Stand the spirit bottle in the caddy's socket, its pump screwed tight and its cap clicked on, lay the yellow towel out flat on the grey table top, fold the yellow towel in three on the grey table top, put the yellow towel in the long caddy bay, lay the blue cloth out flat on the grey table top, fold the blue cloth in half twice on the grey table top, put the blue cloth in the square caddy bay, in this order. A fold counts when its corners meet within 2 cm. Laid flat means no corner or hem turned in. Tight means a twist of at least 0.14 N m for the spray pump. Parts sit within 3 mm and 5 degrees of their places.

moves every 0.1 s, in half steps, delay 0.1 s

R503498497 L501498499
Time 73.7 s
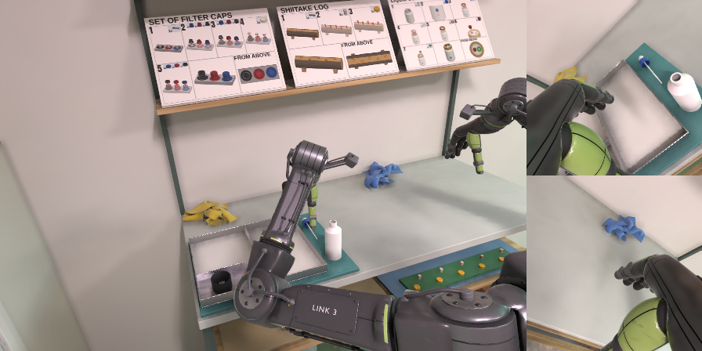C524 R631595465500600500484500599096t515488623i521606624m504606625r487607622l472604602e693591419 L519612442500600500516500401096t515512623i521394624m504394625r487393622l472396602e492609365

B503501501
B510503504
B520506507
B530508510
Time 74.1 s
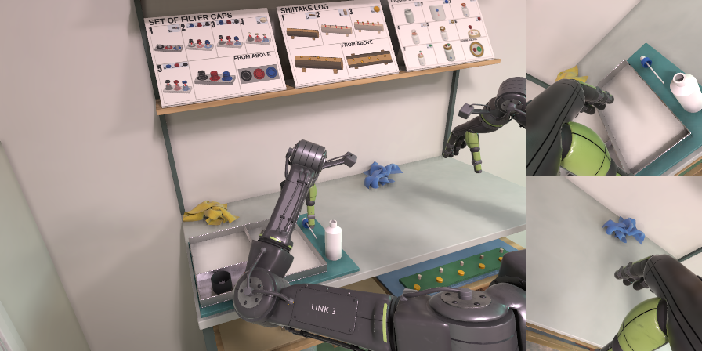C524 R629594466500600500483500599096t515488623i521606624m504606625r487607622l472604602e692591421 L518612443500600500517500401096t515512623i521394624m504394625r487393622l472396602e491609366

L497502506 B539511513
B546513516
B550514517
R499498499 B552515518
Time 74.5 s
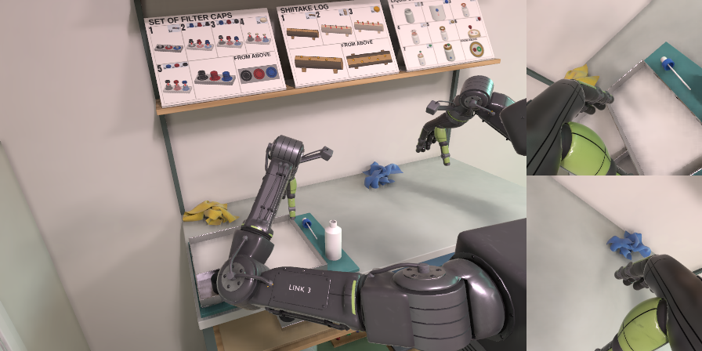C524 R615595484500600500479500598096t515488623i521606624m504606625r487607622l472604602e681592439 L505612456500600500521500402096t515512623i521394624m504394625r487393622l472396602e483609377

B552515518
B550514517
B546513516
B540512514
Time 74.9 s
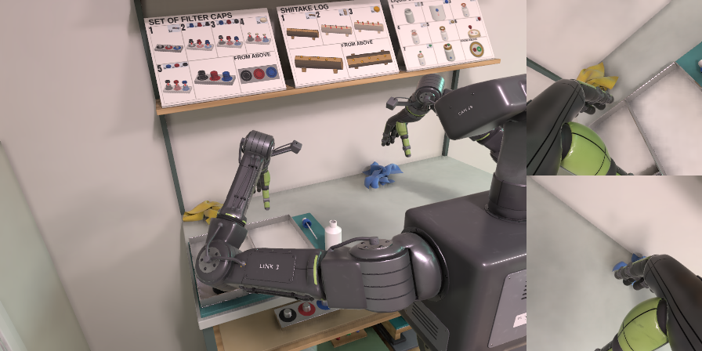C524 R596595505500600500474500596096t515488623i521606624m504606625r487607622l472604602e665591463 L488612471500600500526500403096t515512623i521394624m504394625r487393622l472396602e470609390

B533510512
B524507508
B514503505
hold
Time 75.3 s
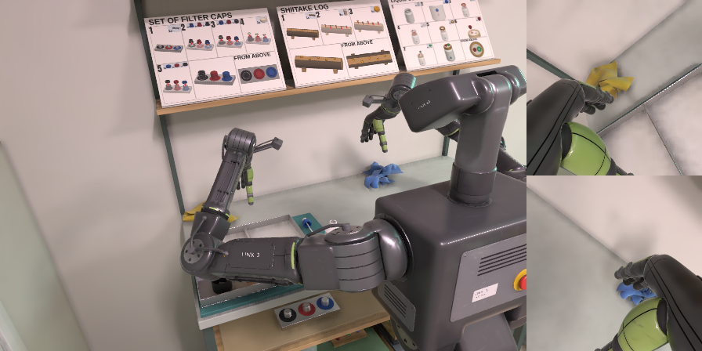C524 R584595516501600500471501596096t515488623i521606624m504606625r487607622l472604602e654591479 L477612479500600500529500404096t515512623i521394624m504394625r487393622l472396602e461609398

hold
hold
hold
hold
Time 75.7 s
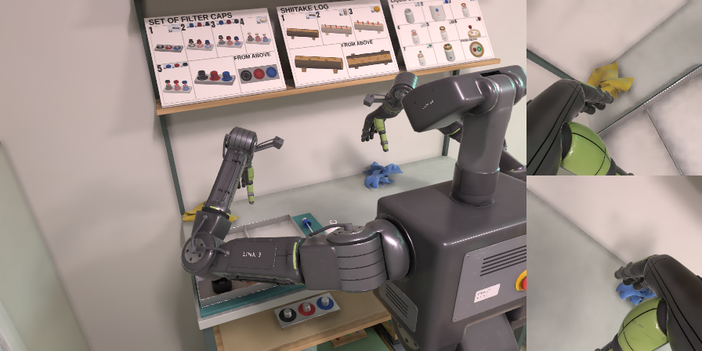C524 R586594516500600500471500596096t515488623i521606624m504606625r487607622l472604602e653591480 L478611478500600500529500404096t515512623i521394624m504394625r487393622l472396602e460609399

hold
hold
hold
hold
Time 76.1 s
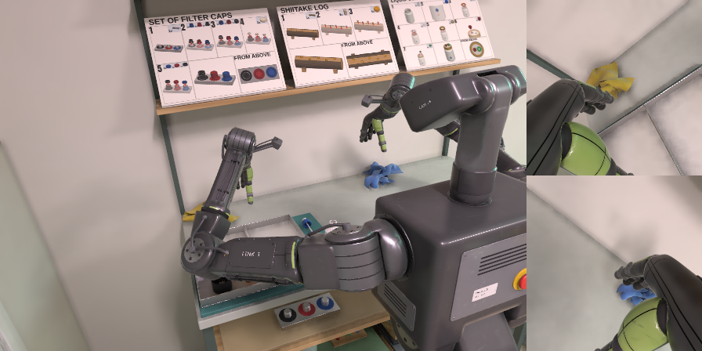C524 R585595517500600500470500596096t515488623i521606624m504606625r487607622l472604602e653591480 L477612479500600500529500404096t515512623i521394624m504394625r487393622l472396602e460609399

hold
hold
Li498500500m500513500r500505501
Li496500500m500539491r500528499l501515506
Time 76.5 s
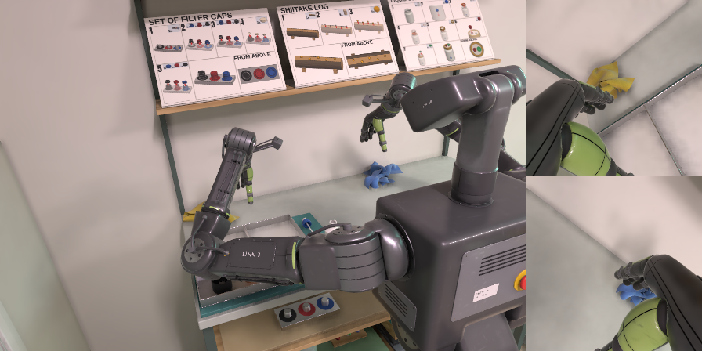C524 R585595516500600500471500596096t515488623i521606624m504606625r487607622l472604602e653591480 L477612479500600500529500404096t515512623i521394624m504394625r487393622l472396602e460609399

Li495500500m501556468r501560478l505546502
Lm502545454r502558452l507563477
Li498500500m502522461r504532448l506546454
Lm501505480r502507468l503517460
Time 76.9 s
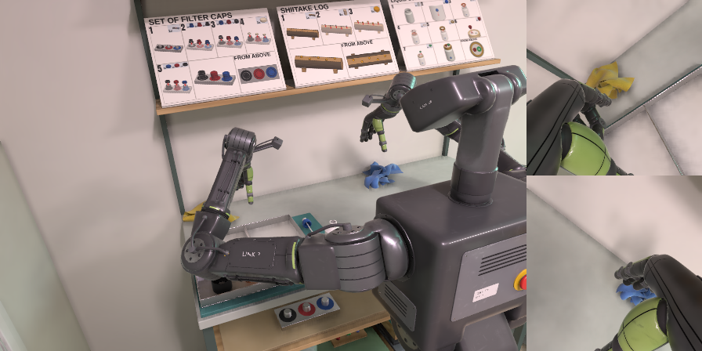C524 R585595516500600500471500596096t515488623i521606624m504606625r487607622l472604602e653591480 L477612479500600500529500404072t515512623i516396624m505454586r490459587l477455593e460609399

Lr500500489l501501482
Ll500498495
R503498494500500503500 L506500500500498500500t500499500i500501500r500500499l500499497
R504500485498500507500 L511504506500492500500l500499497
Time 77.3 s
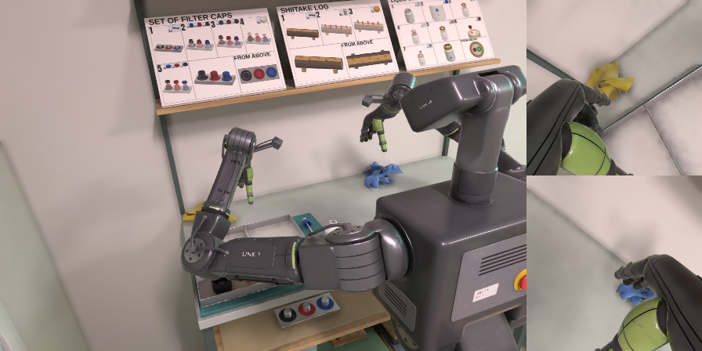C524 R585595516500600500471500596096t515488623i521606624m504606625r487607622l472604602e653591480 L477612479500600500530500404072t515512623i515395624m506456575r490460567l478461562e460609399

R508502473496500513500m500499500r500499500e530504493 L520510512500484500500t500498501i500502501
R508504462493500521500e543504489 L529516519501476501500l501500499
R505508453491500528500t500503501i500499500l500499500e550512488 L536522523501470501500t500496501i500504501
R501516449491500531500t500507502i500496501m500498500 L543526528500466500500
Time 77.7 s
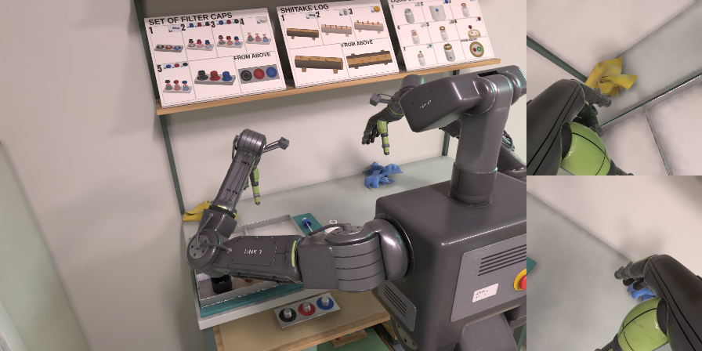C524 R585596510488599496470500596096t515488623i521606624m504605625r487606622l472604602e658592479 L482616482500600500543500410069t515510624i515397625m506456575r490460566l479461560e462610403

R498520446490500532500t500501500i500499500m500499500r500499500l500499500 L545528529500462500500t500496501i500504501e527496549
R497526448490500532500l500498501 L542530529499462501500t500490502i500509502m500500498r500500498l500500498e523482544
R494528450490500532500i500501500 L539526526500462500500t500497501i500503501m500500499r500499500l500500499e522474543
R488532450490500532500t500499500 L542526526500462500500t500487502i500513502m500500498r500500499l500500499e526474544
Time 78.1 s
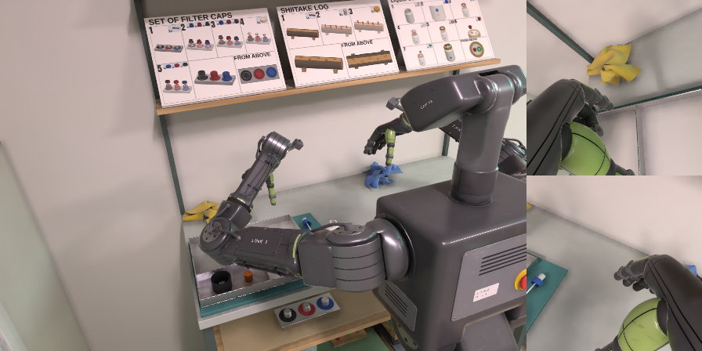C524 R583601499465593490471499596096t515490624i521604625m504604625r488605622l472602603e668600475 L491622489500600500566500425057t515502625i516405626m506456574r490460565l479461559e468610413

R484538454490500532500m500499500r500499500l501499501 L542528526500462500500t500500499i500500499m500500501r500500501l500500501e532474547
R482540459490498532500i500499500 L541526528501462501500t500502498e535472547
R481548460490498532500t500502500i500499500m500498500r500499500l500499501 L539528526500462500500t500504498i500496498e539472549
R478550463490500532500i500499500m500499500l499501500 L541526528500462500500t500499499i500501499e544472549
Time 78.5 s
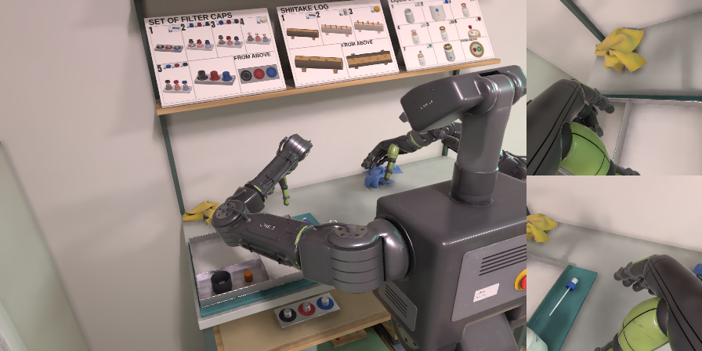C524 R579609489444581483470500595096t515490624i521603625m504604625r488604622l473601604e676612469 L499629495500600500584500446054t515500625i515407626m506456574r490460566l479461560e474604423

R477550464490500532500t500501500m500499500r500499500 L541526528500464500500t500495500i500504500e550474549
R474550467490500532500e525558451 L541528528500464500500t499495500i499504500e556476546
R471554470490500532500i500499500m500499500r500499500l500501500 L539532526500462500500t500491501i500509501m500500499r500500499l500500499e560482545
R471556473491500534500 L539528526503462500500t500498500i500502500m500501500r499500500l500501500e564480543
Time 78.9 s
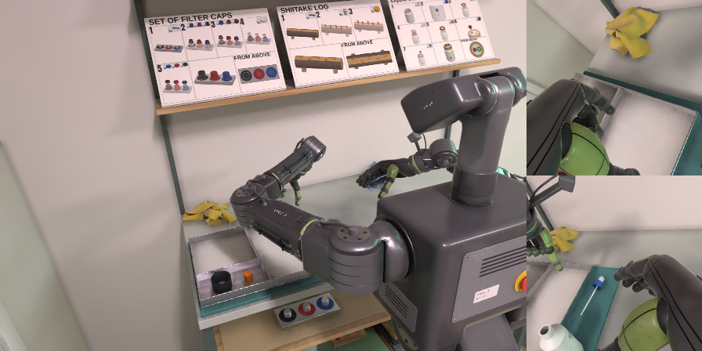C524 R573620482426563477470500595096t515491624i521602625m504603625r488603622l472601604e682626460 L508635501500600499596500472048t515496624i515411626m506456574r490460566l479461560e485598433

R471564473490500532500t500502500i500498500m500498500r500498500l500499500e507570446 L539532526500462500500t500496500i500503500m500501500r499500500e569482542
R468560475491500528500 L538526527500462500500i500501499r500500501e576480541
R465562478493500524500t500502500i500498500m500498500r500498500l500498501 L536526526500464500500t500497500i500503500l501500500e580486537
R463560485495500518500l500499501 L535518525503468500500t500497500i500503500m500499500e580488531
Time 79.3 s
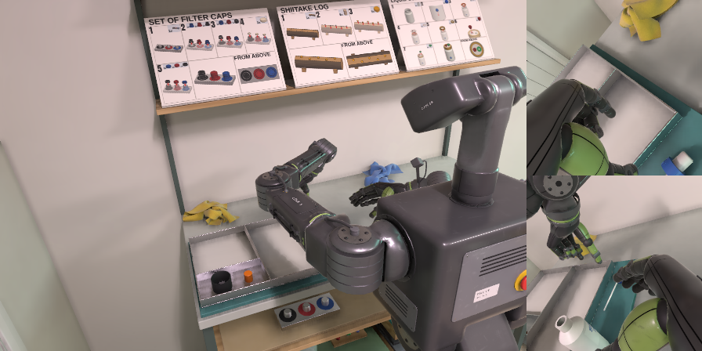C524 R566632477414543473470500595092t515493624i521600625m504601625r488601622l472600604e683639448 L517642508500600499600500501040t515491625i515416625m506457574r490460566l478461560e500594442

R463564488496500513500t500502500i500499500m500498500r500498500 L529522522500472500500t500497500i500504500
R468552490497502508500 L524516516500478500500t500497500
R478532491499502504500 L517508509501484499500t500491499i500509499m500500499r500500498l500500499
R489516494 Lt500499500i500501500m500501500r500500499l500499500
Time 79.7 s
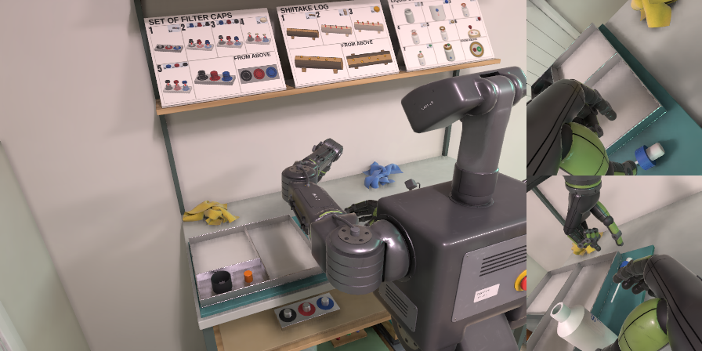C524 R559644475410535472470500596088t515495624i521599625m504599625r488599622l472599605e678650441 L523646513500600499598500520035t515488625i515420625m506456574r490460566l479461560e516594447

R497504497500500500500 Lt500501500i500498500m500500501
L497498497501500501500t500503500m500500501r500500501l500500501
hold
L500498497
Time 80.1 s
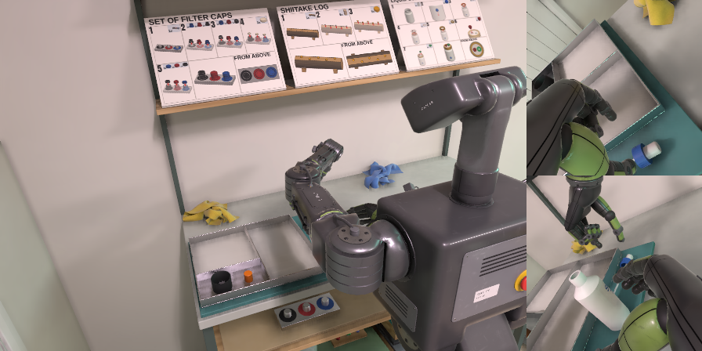C524 R558646475410534472470500595088t515496624i521599625m504599625r488599622l472599605e677652439 L523646513500600500598500522034t515487624i515420625m506456575r490460566l479461560e518595448

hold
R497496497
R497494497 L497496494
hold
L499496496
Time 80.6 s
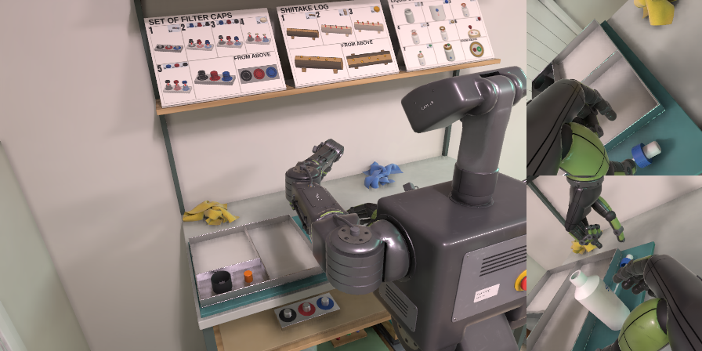C524 R558646475410534472470500596088t515496624i521599625m504599625r488599622l472599605e677652440 L523646513499600500598501522034t515487624i515420625m506456575r490460566l479461560e518595448

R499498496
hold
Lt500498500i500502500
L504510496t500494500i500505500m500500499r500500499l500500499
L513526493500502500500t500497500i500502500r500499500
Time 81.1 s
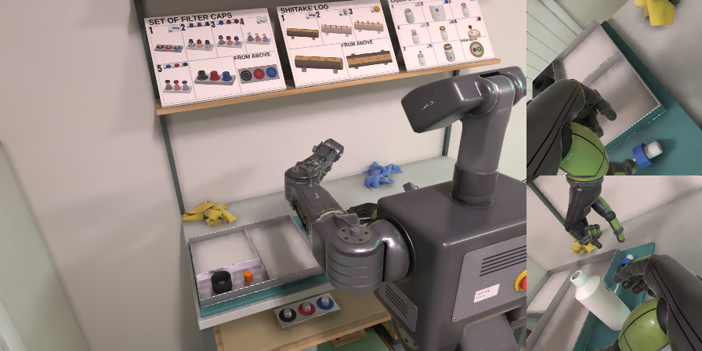C524 R558645474410534472470500596088t515496624i521599625m504599625r488599622l472599605e677652440 L523646512500600500598501522034t515486624i515420625m506456575r490460566l479461560e518595448

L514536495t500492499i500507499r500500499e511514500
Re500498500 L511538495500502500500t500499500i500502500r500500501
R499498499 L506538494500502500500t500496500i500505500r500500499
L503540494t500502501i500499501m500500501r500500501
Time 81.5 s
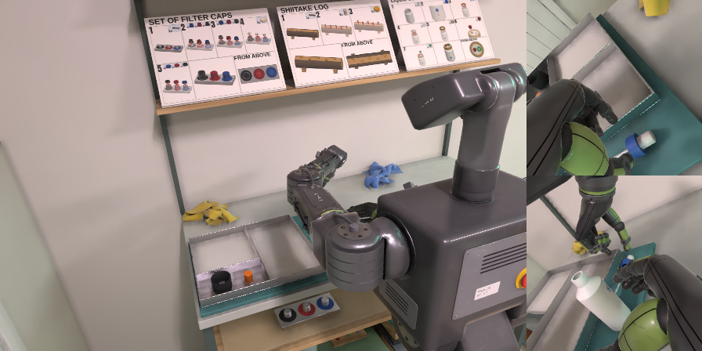C524 R558645474410534472470500596088t515496624i521599625m504599625r488599622l472599605e677651439 L526653512499600500598501521024t515480624i515426625m506457574r490460566l478461559e520598448

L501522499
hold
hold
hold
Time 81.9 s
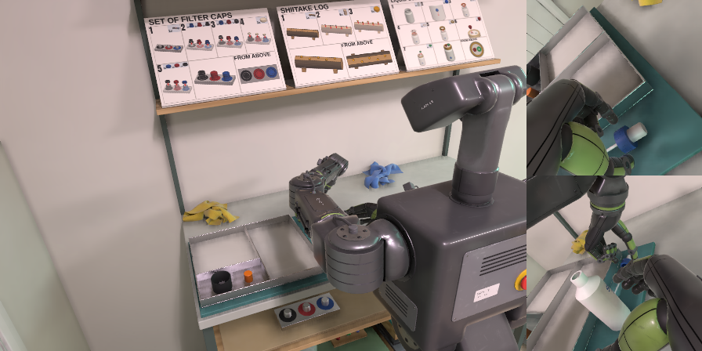C524 R558645475410534472470500596088t515496624i521599625m504599625r488599622l472599605e677652439 L527659512499600500598501520026t515481625i515425626m506457574r490460566l478461559e521601448

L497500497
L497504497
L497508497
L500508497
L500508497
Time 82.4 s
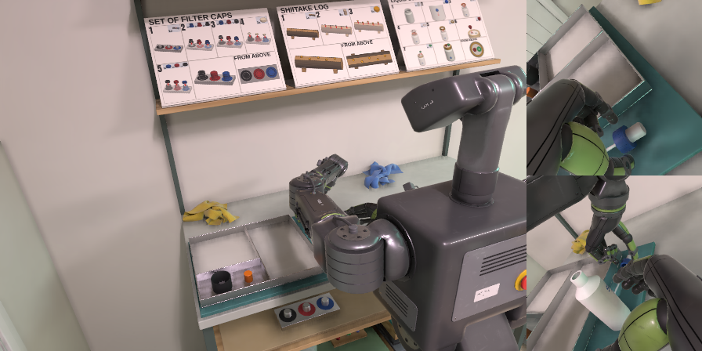C524 R558645474410534472470500596088t515496624i521599625m504599625r488599622l472599605e677652439 L527660512499600500598501520026t515482625i515425626m506457574r490460567l478461559e521602448

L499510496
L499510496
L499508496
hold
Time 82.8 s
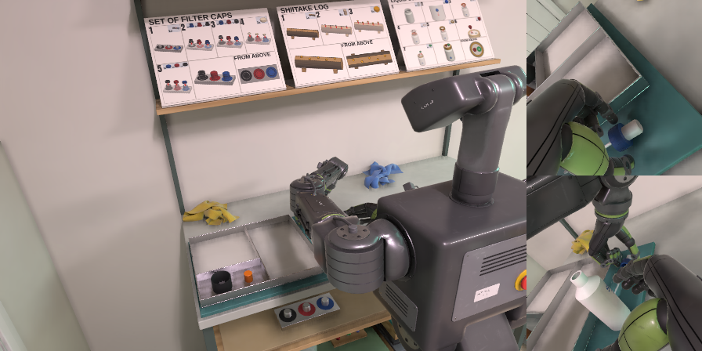C524 R558645474410534472470500596088t515496624i521599625m504599625r488599622l472599605e677652439 L527663512499600500598501520026t515482625i515425626m506457574r490460567l478461559e521604448

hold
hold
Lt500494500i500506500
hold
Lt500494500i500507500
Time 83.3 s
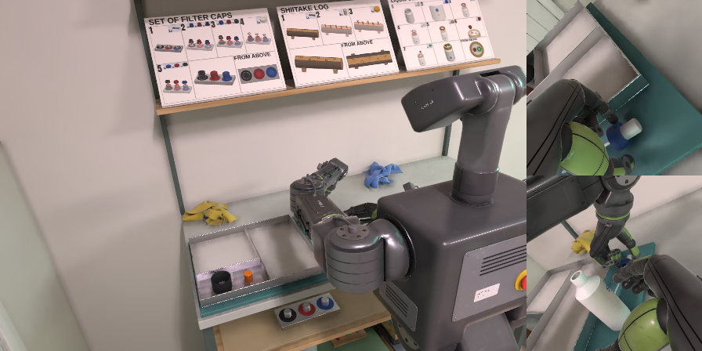C524 R558645474410534472470500596088t515496624i521599625m504599625r488599622l472599605e677652439 L527663512499600500598501520024t515480625i515426626m506457574r490460567l478461559e521604448

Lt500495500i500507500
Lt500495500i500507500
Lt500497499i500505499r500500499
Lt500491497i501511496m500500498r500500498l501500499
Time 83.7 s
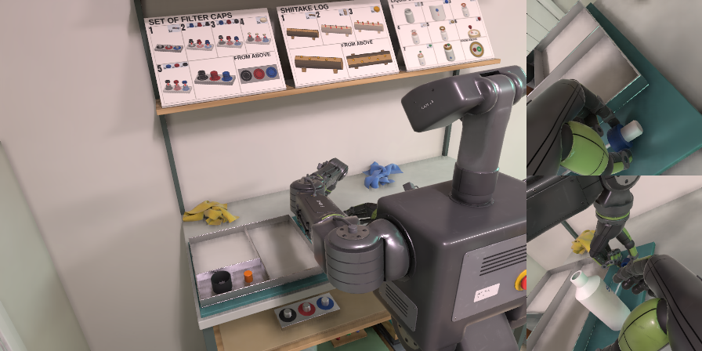C524 R558645474410534472470500596088t515496624i521599625m504599625r488599622l472599605e677652439 L527663512499600500598501520016t515475625i515432626m506457574r490460567l478461559e521604448

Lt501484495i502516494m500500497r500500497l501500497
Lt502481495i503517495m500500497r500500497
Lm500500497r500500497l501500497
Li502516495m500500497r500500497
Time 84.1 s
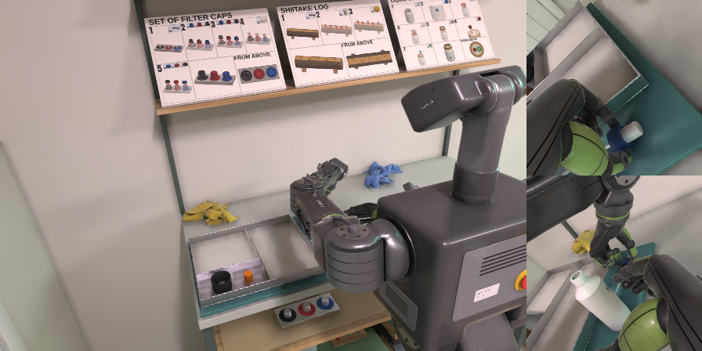C524 R558645475410534472470500596088t515496624i521599625m504599625r488599622l472599605e677652439 L527663512499600500598501520015t515475624i515434625m506456572r490460564l479461557e521604448

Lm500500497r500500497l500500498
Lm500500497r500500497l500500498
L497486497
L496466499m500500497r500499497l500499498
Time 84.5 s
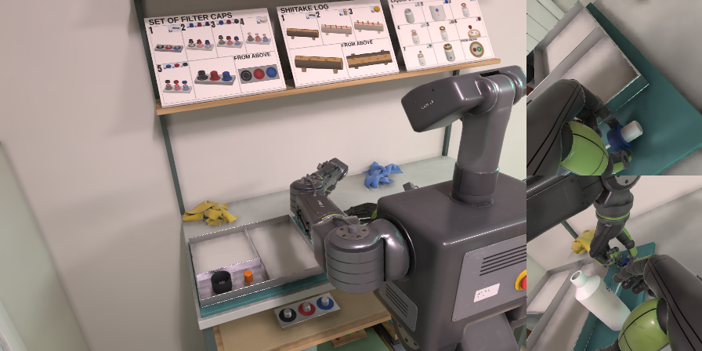C524 R558645474410534472470500596088t515496624i521599625m504599625r488599622l472599605e677652439 L527663512499600500598501520014t515474624i515434625m506456568r490460560l479461554e521604448

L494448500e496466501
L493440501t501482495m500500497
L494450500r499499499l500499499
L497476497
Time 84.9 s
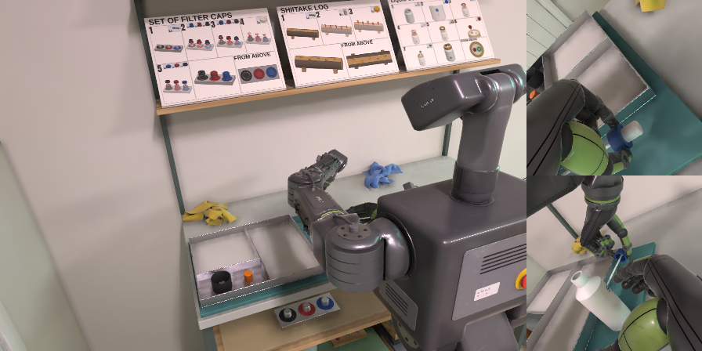C524 R558645474410534472470500596088t515496624i521599625m504599625r488599622l472599605e677651439 L526654512499600500598501520014t515474624i515434625m506456565r491459557l479460552e520598448

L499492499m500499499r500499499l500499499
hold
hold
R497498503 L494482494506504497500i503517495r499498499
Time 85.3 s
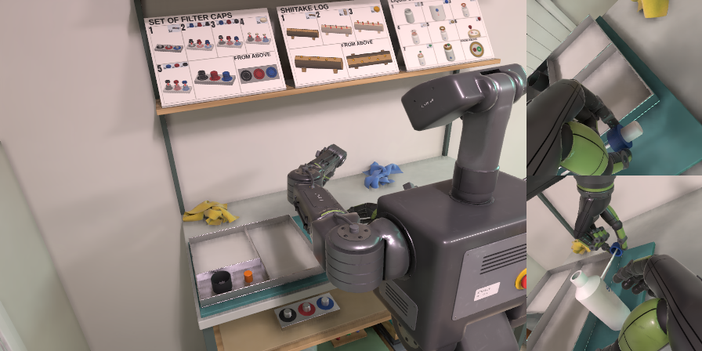C524 R558645474410534472470500596088t515496624i521599625m504599625r488599622l472599605e677651439 L526651512499600499598501520015t515474624i515434625m506455563r490458556l478459551e520597448

R496498507 L490466490511508495500
R493498510e497500506 L482448487516512490500e427466482
R493498513 L480438486521516488500e418450473
R493498515 L482428484526518486500
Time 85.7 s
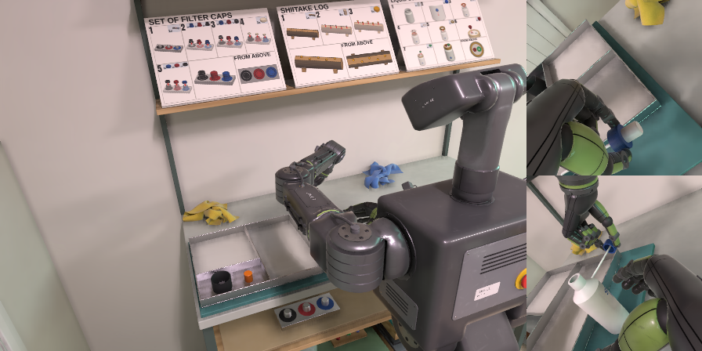C524 R557645476410534472470500596088t515496624i521599625m504599625r488599622l472599605e676651440 L524645512503600507599496515015t515474624i515434625m506455563r490457556l478459551e509593446

R493500515 L485430481524518485500
R493498513 L489436483527518485500
R493502510i500499500 L492448483527520485500
R493502507 L497454483527520485500e438488457
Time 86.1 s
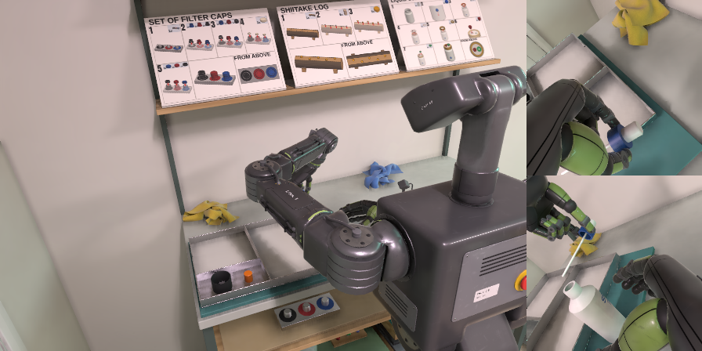C524 R556646480410534472470500595088t515496624i521599625m504599625r488599622l472599605e675651443 L522631509516596525599484499015t515474624i515434625m506455563r490457556l478459551e492585437

R493502504m500499500r500499500l500499500 L499456482527520485500
R494502503 L502458479527520485500
R494502503t500501500 L503462477526520486500
R493500504 L506464477526520486500
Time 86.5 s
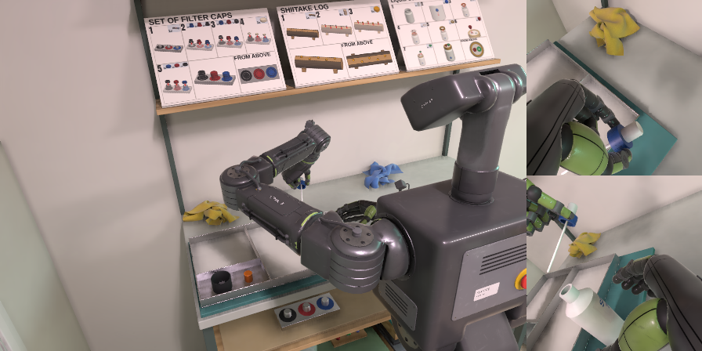C524 R554647482410534472470500595087t515496624i521598625m504598625r488598622l472598605e673651444 L522621506531586540595475480015t515474624i515434625m506455563r490457556l478459551e479583427

R493502504i500499500m500499500 L507464476527520485500
R491502503l500500501 L509468475527520485500
R493502501r500499500 L509472475527520485500
R493502501 L510476476527520485500
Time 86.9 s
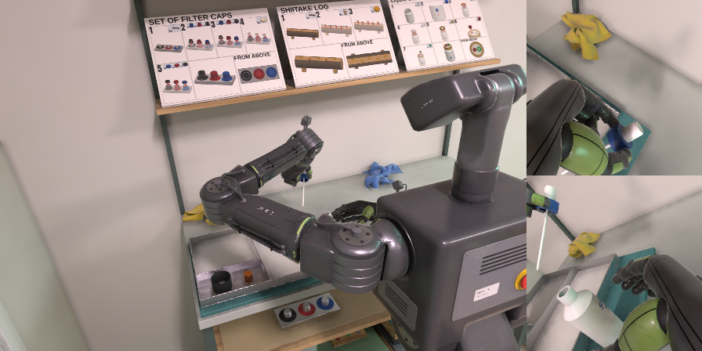C524 R553647483410534472470500596085t515497624i521597625m504597625r488598622l472598605e672651445 L524613502546573551588472461015t515474624i515434625m506455563r490457556l478459551e469586417

R494502500t500501500m500499500r500499500 L512478475527520485500
R494502500 L513482473527520485500
R492502500i500499500r500499500l500499500 L513484473529520483500e473522446
R490502498 L513490473529520483500
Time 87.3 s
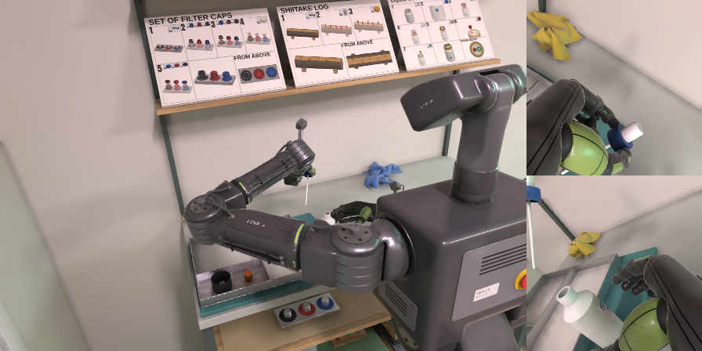C524 R551648483410534472470500596084t515497624i521597625m504597625r488597622l472598606e670652445 L527608497561556556577472443015t515474624i515434625m506455563r490457556l478459551e462592406

R492504497t500501500i500498500m500498500r500498500l500498501 L513494473527520485500
R490504496l500499501 L513498473527520485500
R487504496t500503500m500499500r500498500l500498501 L515502475529520486500
R486504494t500502500i500499500m500498500 L515504475529520486500
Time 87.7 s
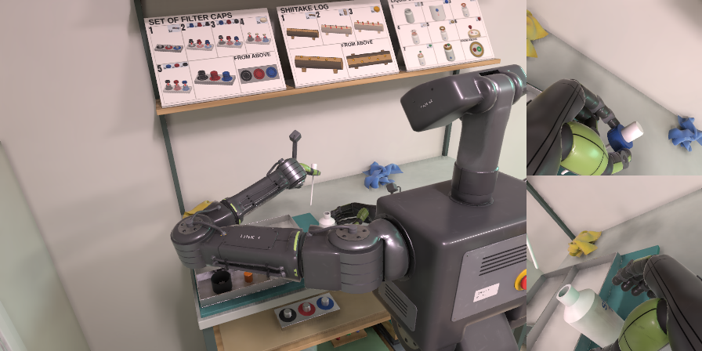C524 R549649483410535472470500596081t515498624i521595625m504595625r488595622l472596606e668653445 L530606492575537555565478427014t515474624i515434625m506455563r490457556l478459551e457597395

R485504493t500503500i500498500m500499500r500498500l500498501 L516502473527520485500
R482502493t500501500m500498500 L517502472527520485500
R479502493t500503500m500499500r500498500 L519504471527520485500
R482504493t499501500i500498500m500498500 L517506472526518486500
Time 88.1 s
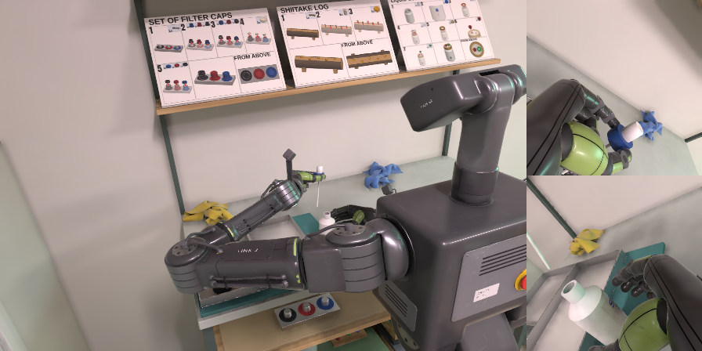C524 R545650482410534472470500595077t516501624i521593625m504594625r488593621l472594607e664656444 L534607486585517549551488415014t515474624i515434625m506455563r490457556l478459551e456605385

R485504493t499502500m500499500r500498500l501499500 L515504475523516486500
R487502493t500500501m500498500 L512502480519514490500
R490500493 L510502485513510493500e512546486
R496500496l500499500 L506500492507504496500
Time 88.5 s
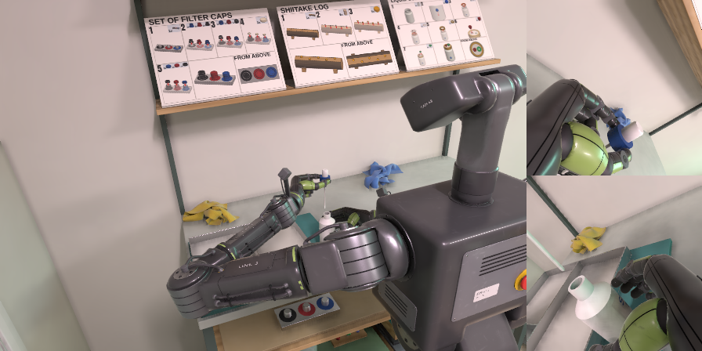C524 R541651480410535472470500596074t515503624i521591625m504592625r488592621l473593608e660658444 L537607480592502539540499408014t515474624i515434625m506455563r490457556l478459551e457615380

Rl500499501
Rl500498501 Lt503483495
Rt500500499l500499501
Rl500501500
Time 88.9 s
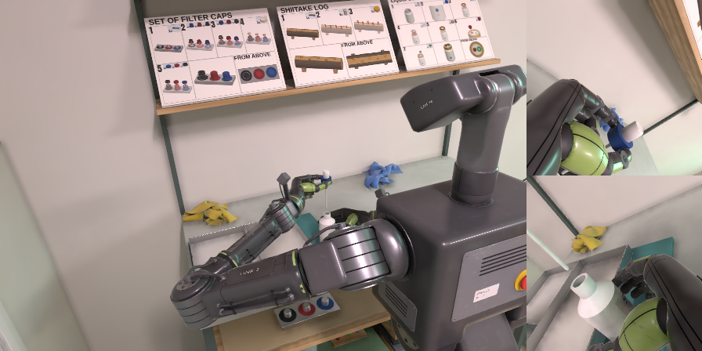C524 R540652480410535472470500596073t515503625i521591625m504591625r488591621l473592608e659658443 L537607479593499538538501407014t515474624i515434625m506455563r490457556l478459551e458619379

hold
R504498499 L504498499
L506498500
R504498499 L506498500
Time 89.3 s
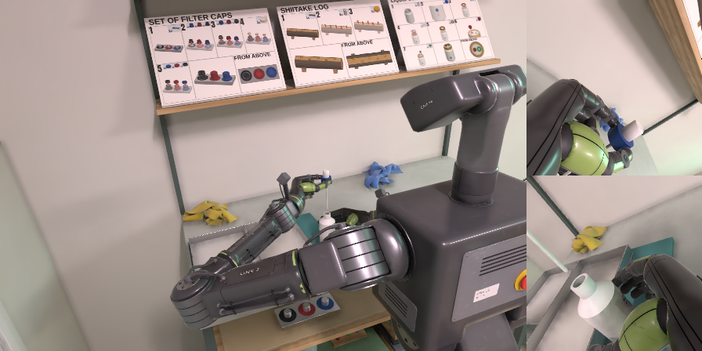C524 R540652480410535472470500596073t515503624i521591625m504591625r488591621l473592608e659658443 L537607480593499538538501407014t516474624i515434625m506455563r490457556l478459551e458619379

hold
hold
hold
R500500500t500506500i500494500m500495500r500495500l500496501
R499500501
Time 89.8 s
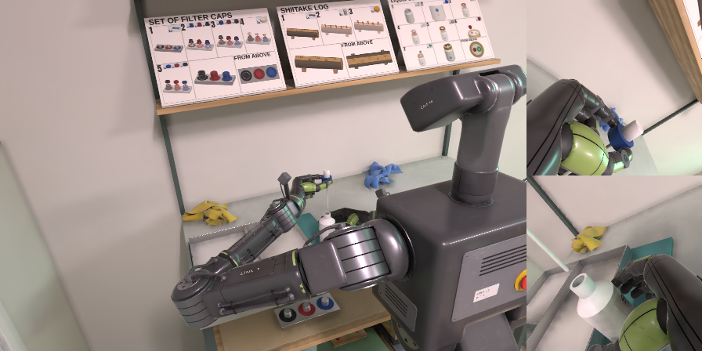C524 R540652480410535472470500596073t515503624i521591625m504591625r488591621l473592608e659658443 L538607480593499538538501407014t516474624i515434625m506455563r490457556l478459551e458619379

Ri500497500m500499500l500497501
Rt500514500i500494500m500497500
Rt500500501i500499500m500499500
Rt500497500i500501500
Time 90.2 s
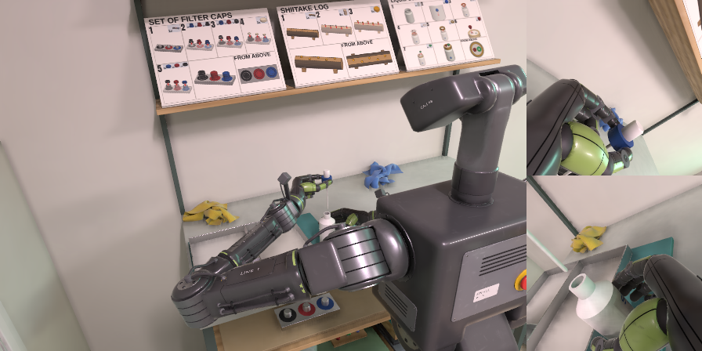C524 R540652480410535472470500596056t515514624i521583625m504586625r488587621l473589609e659658443 L538607480593499538538501407014t516474624i515434625m506455563r490457556l478459551e458619379

Rt500503500i500495500m500495500r500495500l500496500
Rt500503500i500495500
Rt500504500i500495500m500495500r500495500l500497500 Lt500483495
Rt500504500i500495500m500495500r500495500l500497500
